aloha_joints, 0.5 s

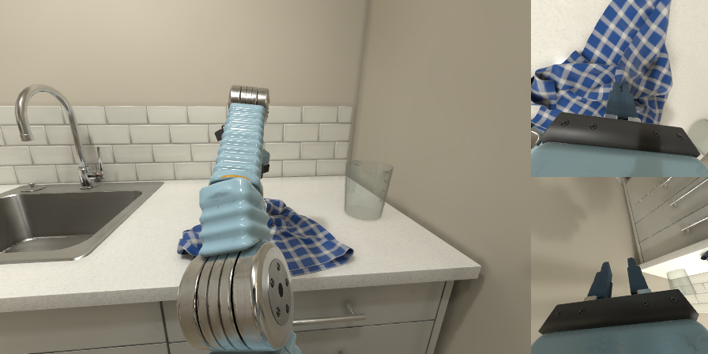R joints -37 10 35 83 -23 69 16, 306 139 990, 37 53 -76, -82 58 0, 30. L joints 29 -20 -37 54 -30 103 -145, -25 617 996, -6 32 -95, 87 48 11, 2. Torso joints 254. Camera -21 94 1204, 9 95 -29, 100 -9 0
[0.514, -0.354, -0.639, 0.938, -0.517, 1.801, -2.524, 0.02, -0.637, 0.173, 0.617, 1.448, -0.405, 1.205, 0.281, 0.32, 0.254]

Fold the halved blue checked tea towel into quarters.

[0.574, -0.364, -0.528, 0.911, -0.548, 1.808, -2.421, 0.00, -0.637, 0.174, 0.617, 1.449, -0.405, 1.204, 0.281, 0.32, 0.254]
